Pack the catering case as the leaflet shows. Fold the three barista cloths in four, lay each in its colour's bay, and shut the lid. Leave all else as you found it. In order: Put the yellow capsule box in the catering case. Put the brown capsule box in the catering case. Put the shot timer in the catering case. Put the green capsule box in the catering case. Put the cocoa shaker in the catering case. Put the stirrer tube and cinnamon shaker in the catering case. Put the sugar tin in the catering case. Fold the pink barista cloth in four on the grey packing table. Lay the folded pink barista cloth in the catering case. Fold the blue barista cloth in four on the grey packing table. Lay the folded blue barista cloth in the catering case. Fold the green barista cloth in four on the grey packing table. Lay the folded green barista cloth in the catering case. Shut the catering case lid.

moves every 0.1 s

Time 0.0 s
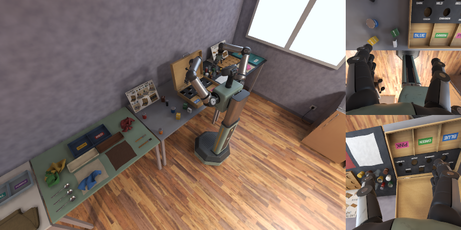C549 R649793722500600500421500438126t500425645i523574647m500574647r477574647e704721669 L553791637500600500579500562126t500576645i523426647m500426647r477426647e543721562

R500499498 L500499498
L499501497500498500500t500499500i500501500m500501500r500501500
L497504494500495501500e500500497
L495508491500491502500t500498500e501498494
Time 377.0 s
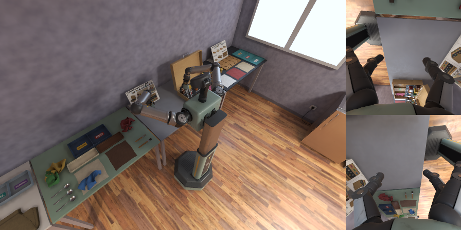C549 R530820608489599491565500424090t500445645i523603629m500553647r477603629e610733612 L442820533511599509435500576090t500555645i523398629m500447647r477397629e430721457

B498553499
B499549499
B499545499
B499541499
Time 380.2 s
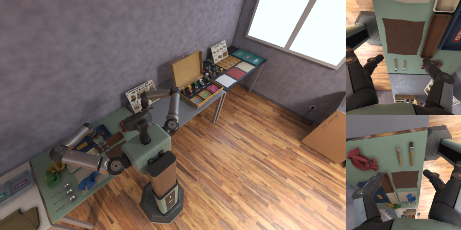C549 R424820511489599491564500424090t500445645i523603629m500553647r477603629e504733515 L336820437511599509435500576090t500555645i523398629m500447647r477397629e323721361

B499572500
B499570500
B498568500
B498568500
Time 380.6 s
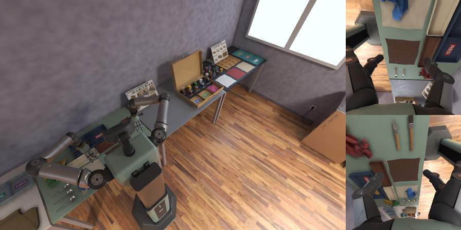C549 R401820491489599491565500424090t500445645i523603629m500553647r477603629e481733494 L313820416511599509435500576090t500555645i523398629m500447647r477397629e300721340

B499564500
B499562501
B498559500
B498556500
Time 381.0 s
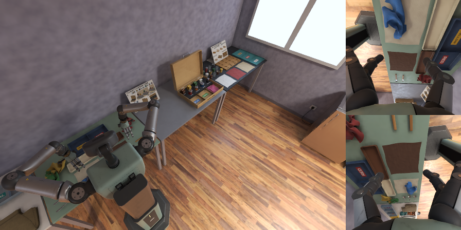C549 R381820472489599491565500424090t500445645i523603629m500553647r477603629e461733476 L293820397511599509435500576090t500555645i523398629m500447647r477397629e280721321

B499552500
B499549500
B499544500
B499539500
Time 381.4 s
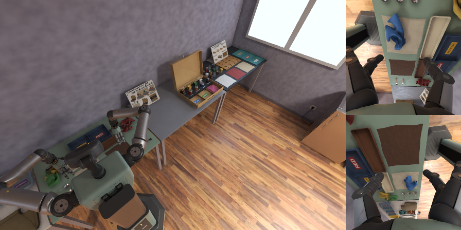C549 R365820457489599491565500424090t500445645i523603629m500553647r477603629e445733461 L277820383511599509435500576090t500555645i523398629m500447647r477397629e263721307

B499534500
B499529500
B500524500
B500518500
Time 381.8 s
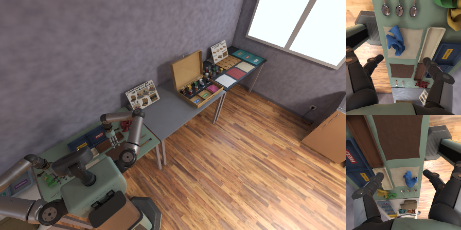C549 R355820448489599491565500424090t500445645i523603629m500553647r477603629e435733452 L267820374511599509435500576090t500555645i523398629m500447647r477397629e254721298

B499513500
R502500500 B499508500
hold
hold
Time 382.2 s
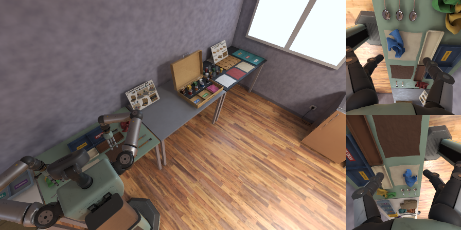C549 R352820446489599491565500424090t500445645i523603629m500553647r477603629e432733450 L264820371511599509435500576090t500555645i523398629m500447647r477397629e251721295

hold
hold
hold
hold
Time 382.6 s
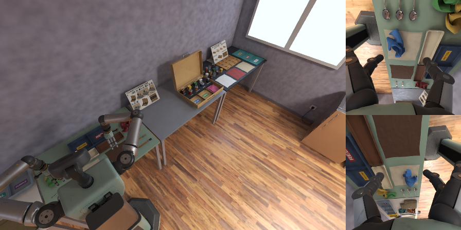C549 R352821446489599491565500424090t500445645i523603629m500553647r477603629e432733450 L264820372510599509435500576090t500555645i523398629m500447647r477397629e251721295

hold
hold
hold
R497505494t500501500m500499500
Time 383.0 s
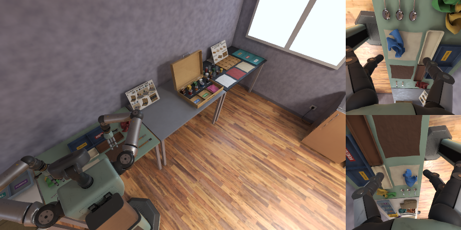C549 R352820446489599491565500424090t500445645i523603629m500553647r477603629e432733450 L264820371511599509435500576090t500555645i523398629m500447647r477397629e251721295

R493510487t500503500
R488515480
R485519474t500507500i500498502m500492500r500498502
R485522471500499501500t500501500i500500501m500499500r500501500
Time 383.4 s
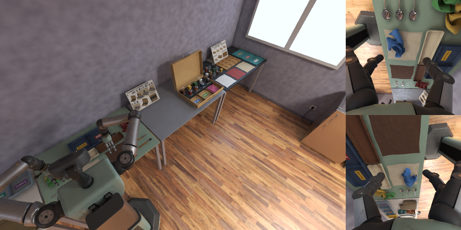C549 R347827438489599491565500424085t500448645i523602629m500551647r477602629e426736451 L264820371510599509435500576090t500555645i523398629m500447647r477397629e251721295

R486522472t500503500m500497500
R486522473t500502500m500497500
R485521475m500496500
R485520475t500503500i500501499m500495500e473510499
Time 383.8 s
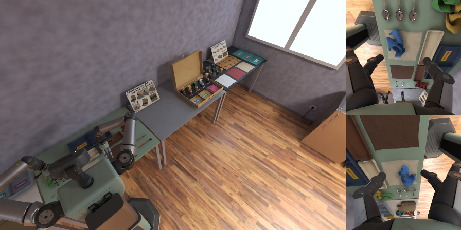C549 R341837427489599491565500424078t500451645i523601631m500547647r477602630e416742451 L264820371510599509435500576090t500555645i523398629m500447647r477397629e251721295

R485519474499500501500t500503500m500495500e474509498
R484520474t500503500m500495500
R483520476t500504500m500495500
R484522475500499500500m500495500
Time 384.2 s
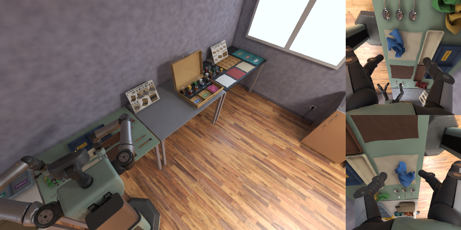C549 R333846416488599490565500424070t500454645i523601631m500541647r477602630e404747450 L264820371511599509435500576090t500555645i523398629m500447647r477397629e251721295

R484522474t500504500m500495500
R485522473t500504500m500495500
R486522473500500501500t500506500m500495500
R486522473m500496500
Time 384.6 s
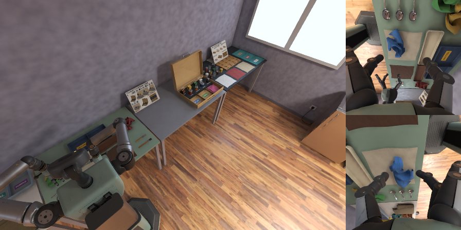C549 R326857404488599489566500425061t500458645i523601631m500536647r477602630e392755446 L264820371511599509435500576090t500555645i523398629m500447647r477397629e251721295

R485523473500500501500t500506500m500495500
R485524473500499501500t500505500
R485523474t500505500m500495500e474517485
R485521473t500505500m500496500e475516484
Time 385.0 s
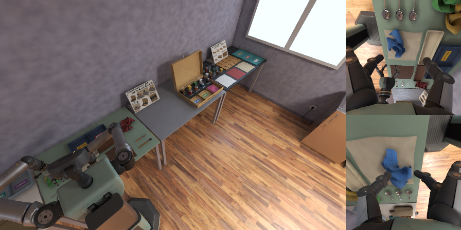C549 R319867392488599489566500425051t500463645i523601631m500531647r477602630e381763440 L264820371511599509435500576090t500555645i523398629m500447647r477397629e251721295

R486520472500500501500t500505500m500495500e476518483
R488522474t500505500e480519483
R491526479t500505500e485520484
R493530484t500505500e488521484
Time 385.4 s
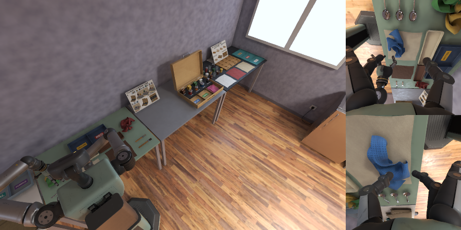C549 R313878381487599489566500425041t500468645i523601631m500527647r477602630e372771432 L264820371511599509435500576090t500555645i523398629m500447647r477397629e251721295

R494532489t500504499i500501499m500492498r500499500
R495530493t500508498i500498502m500486496r500497503
R497525495t500501500i500502498m500499500r500501499
R499518497m500505501r500504496
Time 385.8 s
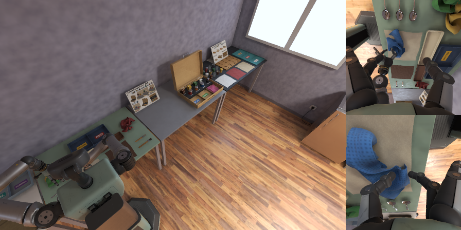C549 R311891377488599489566500425026t500474644i523600632m500518645r477599632e368780426 L264820371511599509435500576090t500555645i523398629m500447647r477397629e251721295

R500511500t500498501r500503497
R500505501i500503497r500502498
R501501500
hold
hold
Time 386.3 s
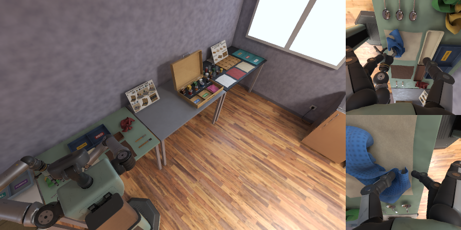C549 R310894377487599489566500425036t500472645i523600631m500526646r477603629e368782425 L264820371511599509435500576090t500555645i523398629m500447647r477397629e251721295

hold
hold
R502499500
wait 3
Rt500503500i500502498m500497500
Rt500503499m500496499r500499501
Rt500510497i500499500m500486496r500496504
Rt500502500i500503497m500499500r500501500
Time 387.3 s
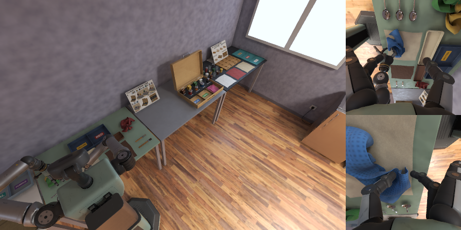C549 R310894378487599489566500425028t500475644i523599632m500521645r477602630e368782425 L264820371511599509435500576090t500555645i523398629m500447647r477397629e251721295

Rt500505499i500503497m500494499r500499501
Rt500498501i500502498m500505502r500502498
Rt500500501i500505496m500500501r500501499
Rm500500501
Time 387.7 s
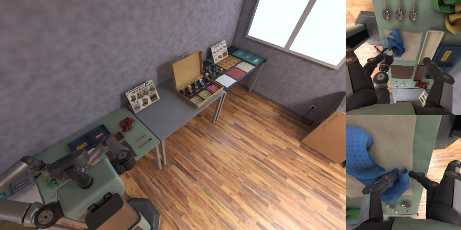C549 R311894377487599489566500425025t500477644i523598633m500520646r477601631e368782425 L264820371511599509435500576090t500555645i523398629m500447647r477397629e251721295

Rt500507499i500504497m500489497r500499500
Rt500501501i500504497m500499501r500502498
Rt500504499i500502498m500494499r500502498
Rt500499501m500505502r500503498
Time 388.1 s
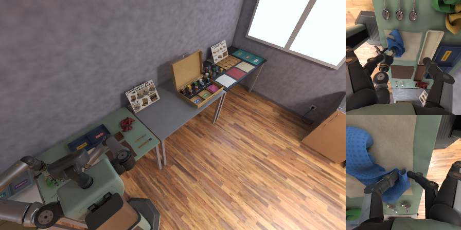C549 R311894377487599489566500425017t500480644i523601631m500514646r477599632e368782425 L264820371511599509435500576090t500555645i523398629m500447647r477397629e251721295

Rt500502500m500500501r500504497
Rt500501500m500499500
Rt500507498i500500499m500488496r500500499
Rt500502500i500502498m500499500r500501499
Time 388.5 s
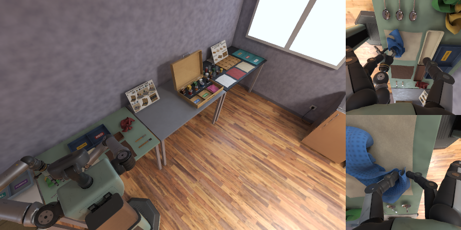C549 R311894377487599489566500425010t500483644i523599632m500510645r477600632e368782425 L264820371511599509435500576090t500555645i523398629m500447647r477397629e251721295

Rt500504501i500503497m500499501
hold
Rt500503501m500497501
Rt500505500
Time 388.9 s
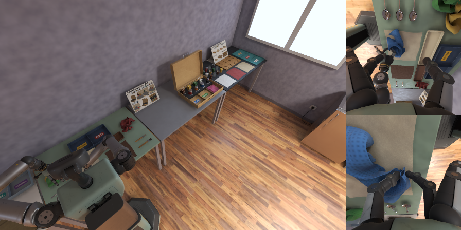C549 R311894377487599489566500425008t500486645i523599632m500511647r477600631e368782425 L264820371511599509435500576090t500555645i523398629m500447647r477397629e251721295

Rt500505500m500495500
Rt500505500m500495500
Rt500505500m500495500
Rt500505500m500495500
Rt500506499m500494499
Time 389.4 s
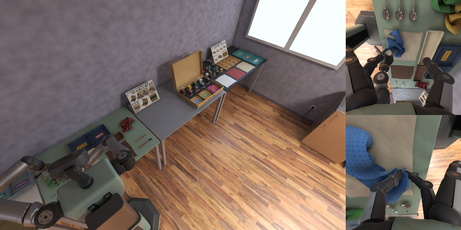C549 R311894377487599489566500425000t500490646i523599632m500508648r477600631e368782425 L264820371511599509435500576090t500555645i523398629m500447647r477397629e251721295

Rt500507499m500493499
Rt500507497i500503497m500490496
Rt500516492i500501499m500477488r500499501
Rt500523487i500497502m500467479r500496503
R501497501t500524486i500495504m500465477r500493505
R501490503i500495504m500466478r500493506
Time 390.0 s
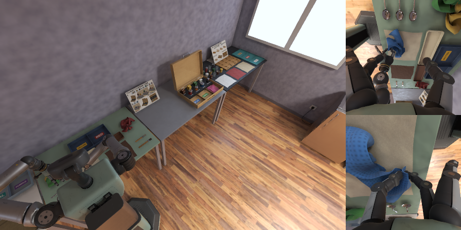C549 R310893378487599489566500425000t500491646i523593637m500507648r477595635e368782425 L264820371511599509435500576090t500555645i523398629m500447647r477397629e251721295

R499483505i500496503r500493505
R497475507r500493504
R497471508i500498501r500493504
R497469506t500522488i500498501r500493504
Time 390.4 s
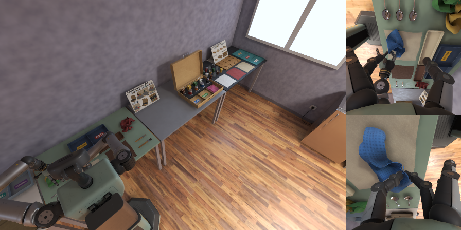C549 R309883381487599489566500425000t500493645i523589640m500506648r477587640e369776428 L264820371511599509435500576090t500555645i523398629m500447647r477397629e251721295

R497468505499500500500r500493504
R498468506i500497502r500493504e501478508
R498468506499500501500i500496502
R498468506r500496502
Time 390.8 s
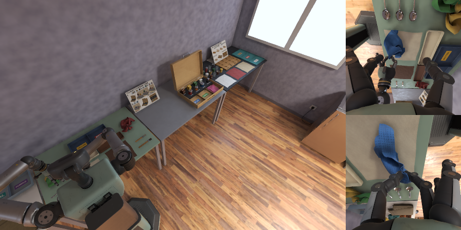C549 R307869383486598488566500425000t500493645i523586642m500506648r477580644e370767432 L264820371511599509435500576090t500555645i523398629m500447647r477397629e251721295

R498468507499500501500
R498468508499500501500i500497502
R498469508498500502500i500496502
R499469508r500499500
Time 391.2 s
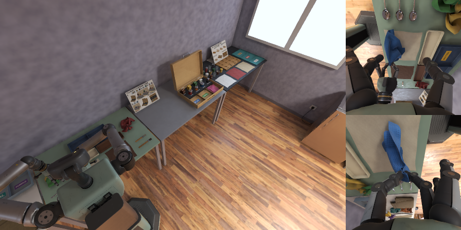C549 R306855387484598486566500425000t500493645i523582644m500506648r477579645e373759436 L264820371511599509435500576090t500555645i523398629m500447647r477397629e251721295

R498469507499499501500i500499500
R497469506499500501500i500498500
R498469505499500501500i500498501
R499470506499500501500i500497501e507481504 Le500501503
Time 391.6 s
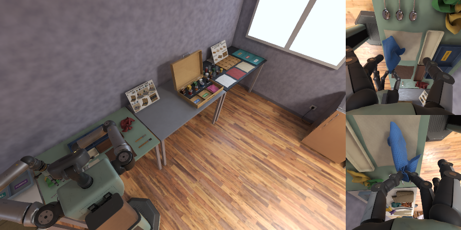C549 R304842389482597485567500425000t500493645i523580644m500506648r477578645e376752438 L264820371511599509435500576090t500555645i523398629m500447647r477397629e251721295

R500470509499500501500e508481506
R500470510498500502500e510483505
R502471511
R503471512499500502500
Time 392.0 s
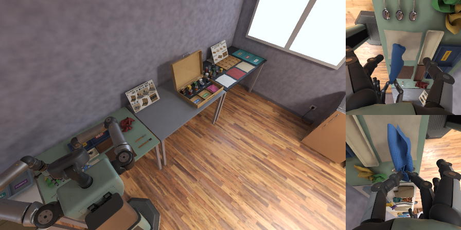C549 R304829394480596483567500425000t500493645i523578645m500506648r477578645e380743441 L264820371511599509435500576090t500555645i523398629m500447647r477397629e251721295

R505471512498500502500
R507470513498500502500
R508471514498500502500
R509472516498500502500
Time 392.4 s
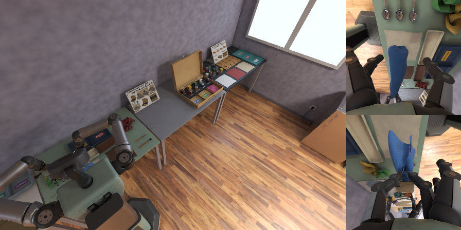C549 R306816400477595480567500425000t500493645i523578645m500506648r477578645e388738444 L264820371511599509435500576090t500555645i523398629m500447647r477397629e251721295

R510473516498500502500
R510473515498500502500
R509473515498500502500
R509473516498500502500
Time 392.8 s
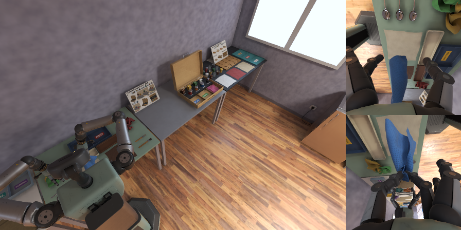C549 R309805407474594477566500425000t500493645i523578645m500506648r477578645e397733447 L264820371511599509435500576090t500555645i523398629m500447647r477397629e251721295

R509473516498500502500
R508473516498500502500
R508474515498500502500
R508475515498500502500
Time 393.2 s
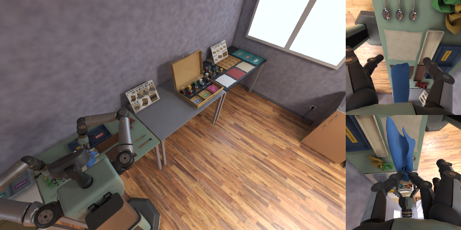C549 R312793414471592474566500425000t500493645i523578645m500506648r477578645e405729448 L264820371511599509435500576090t500555645i523398629m500447647r477397629e251721295

R508476514498500502500e514488499
R507478512499500502500e513483497
R506481510499500502500e510484496
R505486507e506490497
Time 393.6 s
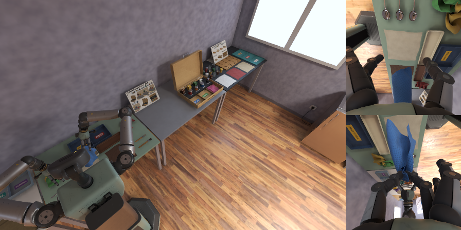C549 R315785420469591472567500425000t500493645i523578645m500506648r477578645e412723447 L264820371511599509435500576090t500555645i523398629m500447647r477397629e251721295

R503491505
R502495502
hold
hold
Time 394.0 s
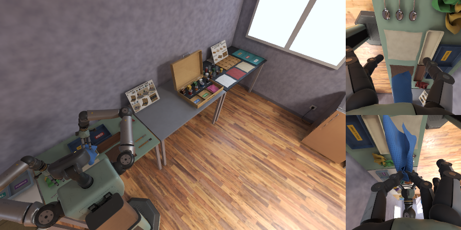C549 R315783421469591472567500425000t500493645i523578645m500506648r477578645e413722447 L264820371511599509435500576090t500555645i523398629m500447647r477397629e251722295

hold
hold
hold
R501500499
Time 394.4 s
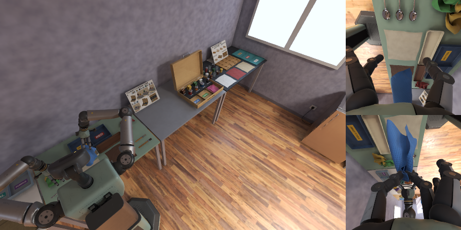C549 R315783421469591472567500425000t500493645i523578645m500506648r477578645e413722447 L264820371511599509435500576090t500555645i523398629m500447647r477397629e251722295

hold
hold
hold
hold
